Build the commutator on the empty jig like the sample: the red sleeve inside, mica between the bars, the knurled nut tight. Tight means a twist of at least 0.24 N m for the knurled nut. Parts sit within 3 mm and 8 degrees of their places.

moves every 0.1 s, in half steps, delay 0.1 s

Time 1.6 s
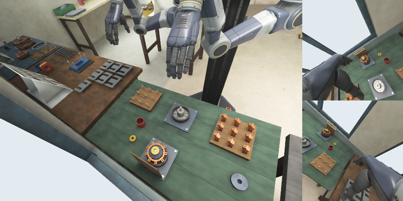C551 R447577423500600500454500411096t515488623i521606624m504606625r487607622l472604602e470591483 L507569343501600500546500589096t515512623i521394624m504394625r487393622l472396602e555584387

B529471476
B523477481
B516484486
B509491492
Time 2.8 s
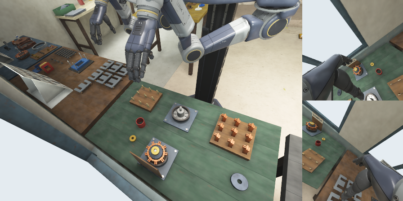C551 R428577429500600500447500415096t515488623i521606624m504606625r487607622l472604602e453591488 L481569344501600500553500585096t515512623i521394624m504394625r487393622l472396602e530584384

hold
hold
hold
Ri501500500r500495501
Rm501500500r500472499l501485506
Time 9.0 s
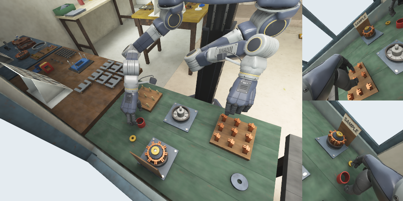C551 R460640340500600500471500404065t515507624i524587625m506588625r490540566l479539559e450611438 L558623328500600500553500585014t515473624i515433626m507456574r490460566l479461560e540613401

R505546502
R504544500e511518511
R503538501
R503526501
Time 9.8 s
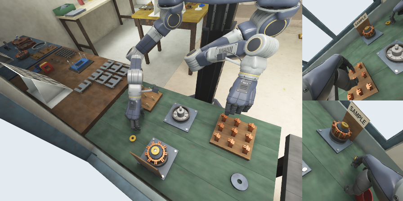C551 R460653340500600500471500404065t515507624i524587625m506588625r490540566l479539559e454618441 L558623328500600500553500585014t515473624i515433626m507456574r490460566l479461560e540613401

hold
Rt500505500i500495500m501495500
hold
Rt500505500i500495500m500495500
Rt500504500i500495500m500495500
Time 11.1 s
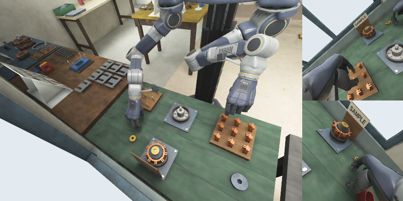C551 R460652340500600500471500404035t515520624i524570625m506571625r490540566l479539559e454618441 L558623328500600500553500585014t515473624i515433626m507456574r490460566l479461560e540613401

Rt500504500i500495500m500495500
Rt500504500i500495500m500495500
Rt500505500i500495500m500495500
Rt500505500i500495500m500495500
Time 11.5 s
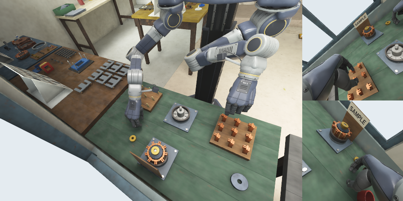C551 R460652340500600500471500404024t515525624i524564625m506564625r490540566l479539559e454618441 L558623328500600500553500585014t515473624i515433626m507456574r490460566l479461560e540613401

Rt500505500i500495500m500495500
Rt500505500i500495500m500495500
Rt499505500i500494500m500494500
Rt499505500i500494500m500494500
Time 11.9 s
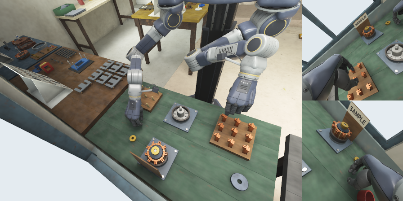C551 R460652340500600500471500404012t516531624i524558626m506558626r490540566l479539559e454618441 L558623328500600500553500585014t515473624i515433626m507456574r490460566l479461560e540613401

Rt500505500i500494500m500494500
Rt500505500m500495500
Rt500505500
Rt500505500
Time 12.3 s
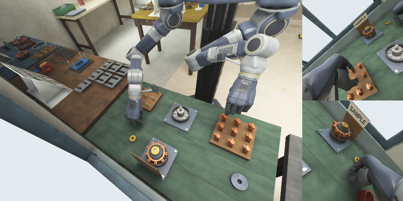C551 R460652340500600500471500404000t515537625i524551626m506551626r490540566l479539559e454618441 L558623328500600500553500585014t515473624i515433626m507456574r490460566l479461560e540613401

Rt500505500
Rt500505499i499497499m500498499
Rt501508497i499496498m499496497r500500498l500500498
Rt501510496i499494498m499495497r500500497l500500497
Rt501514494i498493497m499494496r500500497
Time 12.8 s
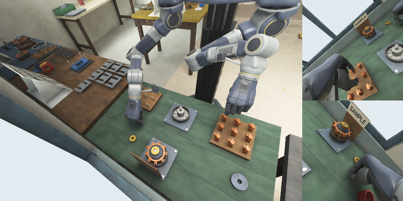C551 R460652340500600500471500404000t515541625i523550625m506550625r490540565l479539559e454618441 L558623328500600500553500585014t515473624i515433626m507456574r490460566l479461560e540613401

Rt502516493i498492496m500493496r500500497l501501497
R503494501t502511496i498496498m500497498l501500499
R504482500t500493500i501512501m501513501r500500501l500500501
R503468501t500472502i502527502m501527502r500500503
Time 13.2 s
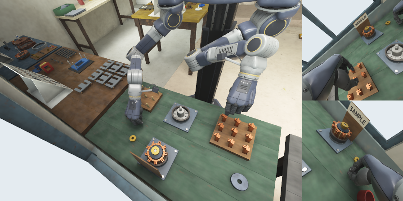C551 R460652340500600500471500404000t515543623i524550625m507550625r490540562l479540555e454618441 L558623328500600500553500585014t515473624i515433626m507456574r490460566l479461560e540613401

R497458503t500466501i500532500m501528501r499501503l500500502
R488462512t500473500i499522499m499522499r500500502l500500502
R475474524i498512499m499512499r500500502e489486520
R468488531l500500502
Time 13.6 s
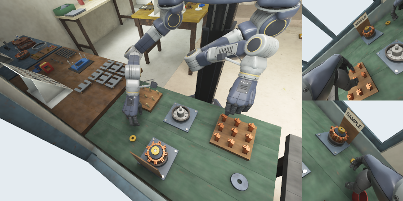C551 R459645341500600500471500404052t515513625i524581626m507579626r490541565l479539558e452615440 L558623328500600500553500585014t515473624i515433626m507456574r490460566l479461560e540613401

R467496534i500502500
R466498532m500501500
R463500531 L503500501
R465504530
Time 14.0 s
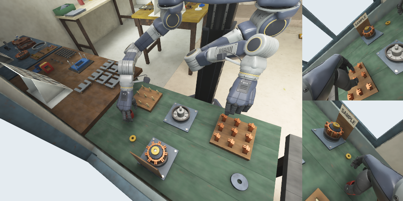C551 R451643348500600500471500404062t515508624i524585626m506585625r490540566l478539560e452615448 L558623328500600500553500585014t515473624i515433626m507456574r490460566l479461560e540612401

R466510532e503502532
R474520526
R485534515
R495538504
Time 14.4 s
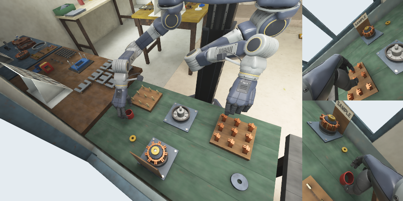C551 R443646355500600500470500404062t515508624i524585626m506585625r490540566l478539560e453616455 L558623328500600500553500585014t515473624i515433626m507456574r490460566l479461560e540613401

R500530500
R503518501
hold
hold
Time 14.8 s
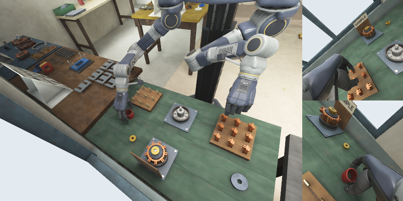C551 R442653355500600500471500404062t515508624i524585626m506585625r490540566l478539560e455619456 L558623328500600500553500585014t515473624i515433626m507456574r490460566l479461560e540613401

hold
Rt500506500i500492500m500495500
Ri500490500
Rt500505500i500495500m500495500
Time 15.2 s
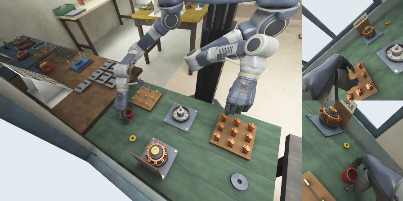C551 R442653355500600500471500404056t515511624i524581626m506583625r490540566l478539560e455619456 L558623328500600500553500585014t515473624i515433626m507456574r490460566l479461560e540613401

Rt500504500i500497500m500495500
Rt500504500m500495500
Rt500504500
Rt500504500i500497500r500500499l500500499
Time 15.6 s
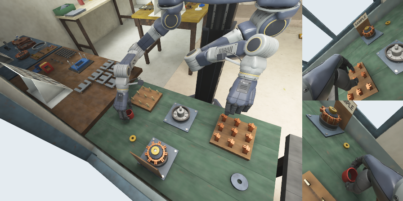C551 R442653355500600500471500404045t515516624i524576626m506576625r490540566l478539560e455619456 L558623328500600500553500585014t515473624i515433626m507456574r490460566l479461560e540613401

Rt500502500i500499500r499500500l501500500
Rr499500500
Rr500500501
hold
Ri500500499
hold
Rt500502500i500498500m500499500r500500499
Rt500506499i500496500m500497499r500500497l500500498
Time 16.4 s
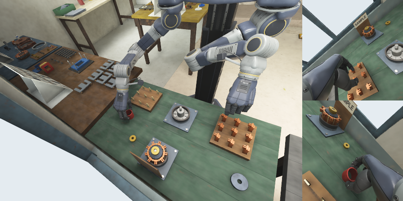C551 R442653355500600500471500404042t515518624i524575625m506576625r490540567l479539560e455619456 L558623328500600500553500585014t515473624i515433626m507456574r490460566l479461560e540613401

Rl500500497
Ri499496500r500500497
Rm500498500r500500497l500500497
Rr500500497
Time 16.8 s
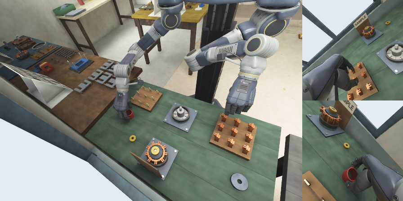C551 R442653355500600500471500404040t515519624i524574626m506574625r490540563l479539557e455619456 L558623328500600500553500585014t515473624i515433626m507456574r490460566l479461560e540613401

Rl501501498
R503492501r500501498
R503480501
R503462501l500501499e484480498
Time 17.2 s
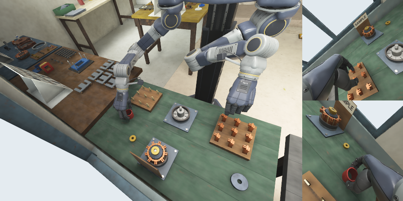C551 R442652355500600500471500404040t515519624i523574626m506574625r490541560l479540555e455619456 L558623328500600500553500585014t515473624i515433626m507456574r490460566l479461560e540613401

R503444501
R503434503
R509434501
R517438499
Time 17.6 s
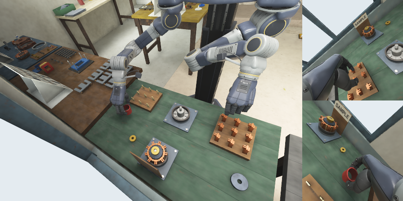C551 R442640356500600500470500404040t515519624i523574626m506574625r490541560l479541554e451614455 L558623328500600500553500585014t515473624i515433626m507456574r490460566l479461560e540613401

R527442497e483470486
R542454495
R556468494
R563484495
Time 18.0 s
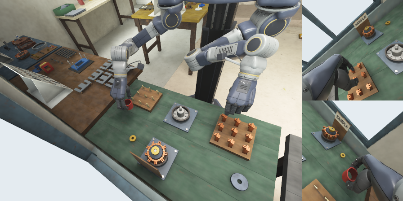C551 R450629355500600500471500404040t515519624i523574626m506574625r490541560l479541554e448608452 L558623328500600500553500585014t515473624i515433626m507456574r490460566l479461560e540612401

R565494494
R566498491e498498475
R566498491
R566498491
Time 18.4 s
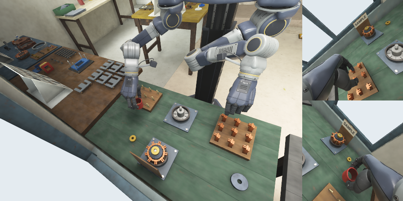C551 R463628353500600500470500404040t515519624i523574626m506574625r490541560l479541554e448608447 L558623328500600500553500585014t515473624i515433626m507456574r490460566l479461560e540613401

R567500493
R568498495
R566498496
R565500494e504494459
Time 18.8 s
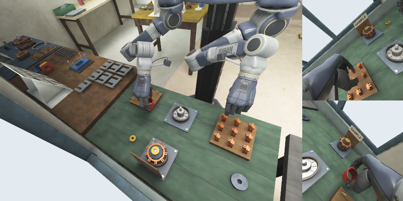C551 R478627351500600500470500404040t515519624i523574626m506574625r490541560l479541554e448608439 L558623328500600500553500585014t515473624i515433626m507456574r490460566l479461560e540613401

R564500492
R563500490
R566500491
R564500492
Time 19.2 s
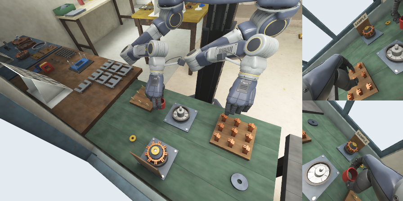C551 R492628349500600500470500404040t515519624i523574626m506574625r490541560l479541554e450608429 L558623328500600500553500585014t515473624i515433626m507456574r490460566l479461560e540613401

R565498494e516492450
R565498494
R567498493
R559508495
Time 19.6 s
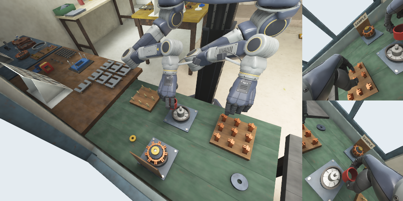C551 R506628348500600500470500404040t515519624i523574626m506574625r490541560l479541554e454607418 L558623328500600500553500585014t515473624i515433626m507456574r490460566l479461560e540613401

R545528494
R529540496
R511536500e503514507
R503524501
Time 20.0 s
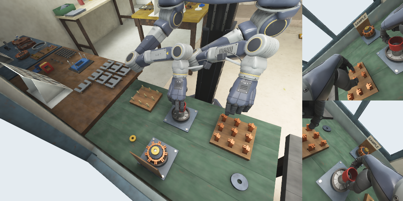C551 R514634346500600501470501404040t515519624i523574626m506574625r490541560l479541554e459609411 L558623328500600500553500585014t515473624i515433626m507456574r490460566l479461560e540613401

R501510502
hold
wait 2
R501500502
R500502504
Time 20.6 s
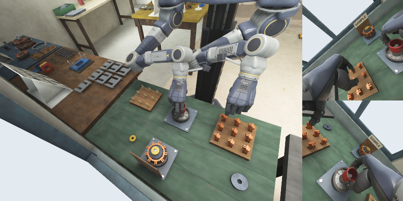C551 R514636347500600500471500404040t515519624i523574626m506574625r490541560l479541554e459610413 L558623328500600500553500585014t515473624i515433626m507456574r490460566l479461560e540613401

R500506504
R502508504
R503508501
R503508501
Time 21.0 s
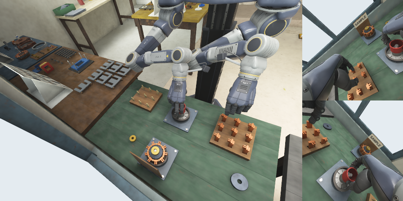C551 R514638347500600500471500404040t515519624i523574626m506574625r490541560l479541554e459611414 L558623328500600500553500585014t515473624i515433626m507456574r490460566l479461560e540613401

R501508502
R501508502
R501510502
R501510502
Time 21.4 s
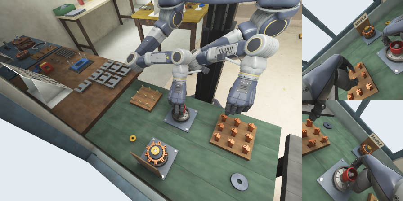C551 R514640347500600500471500404040t515519624i523574626m506574625r490541560l479541554e459612415 L558623328500600500553500585014t515473624i515433626m507456574r490460566l479461560e540613401

R501508502
R501508502
R501508502
R501508502
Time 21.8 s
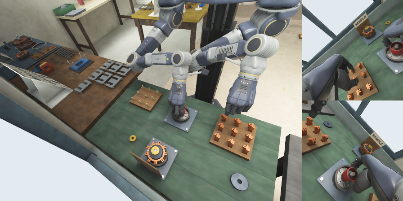C551 R514642347500600500471500404040t515519624i523574626m506574625r490541560l479541554e459613416 L558623328500600500553500585014t515473624i515433626m507456574r490460566l479461560e540613401

R501510502
R503510501
R503510501
R502508504
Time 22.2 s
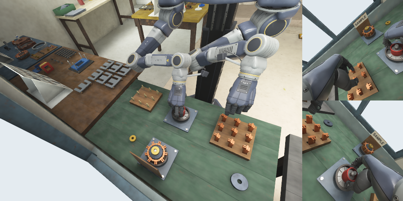C551 R513644347500600500471500404040t515519624i523574626m506574625r490541560l479541554e460614417 L558623328500600500553500585014t515473624i515433626m507456574r490460566l479461560e540613401

R502508504e495498504
R501508502
R501508502
R501506502
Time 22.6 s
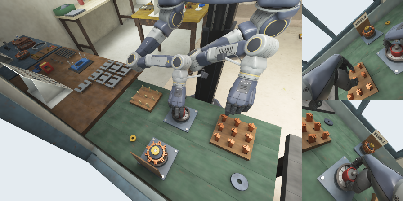C551 R513647347500600500471500404040t515519624i523574626m506574625r490541560l479541554e459615418 L558623328500600500553500585014t515473624i515433626m507456574r490460566l479461560e540613401

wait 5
R502500504
hold
hold
R501500502
R502500499
hold
hold
